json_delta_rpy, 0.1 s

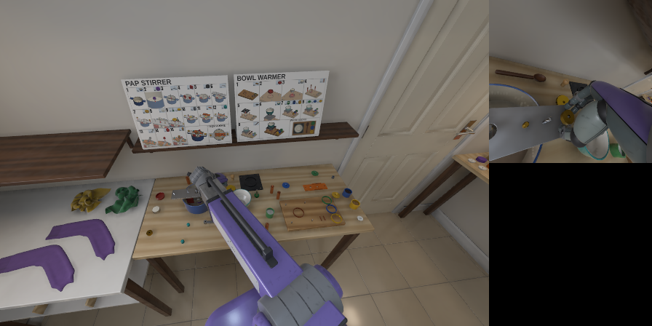R 663 -10 110, -1 0 -100, 53 -85 -1, 30, tips 15 25 122, 24 70 123, 6 70 123, -8 30 76, -18 32 69. Base. Camera 31 136 892, 66 -31 -69, -43 -90 0

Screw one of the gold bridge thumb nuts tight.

{"arm": {"position": {"x": -0.4, "y": 0.1, "z": 0.4}, "rotation": {"roll": -0.1, "pitch": -0.3, "yaw": 10.7}, "grip": 0.33}}
